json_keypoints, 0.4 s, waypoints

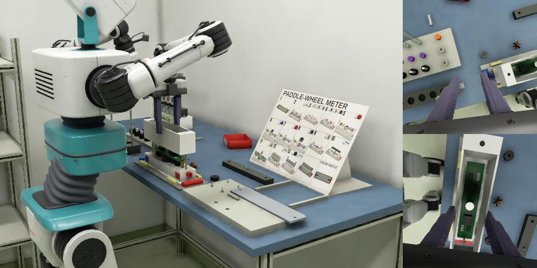R 353 43 161, 0 0 -100, 100 -3 0, 58. L 373 263 249, 33 -6 -94, -18 -98 0, 44. Base. Camera -457 -1385 550, 54 81 -24, 83 -55 -1
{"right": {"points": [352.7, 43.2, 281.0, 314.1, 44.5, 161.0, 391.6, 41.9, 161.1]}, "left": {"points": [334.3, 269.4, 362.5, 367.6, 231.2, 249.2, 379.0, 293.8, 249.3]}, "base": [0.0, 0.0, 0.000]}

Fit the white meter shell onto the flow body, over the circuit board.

{"right": {"points": [352.9, 43.2, 245.6, 318.5, 44.4, 125.5, 387.5, 42.0, 125.6]}, "left": {"points": [334.3, 269.3, 362.8, 367.7, 231.2, 249.4, 379.0, 293.8, 249.6]}}
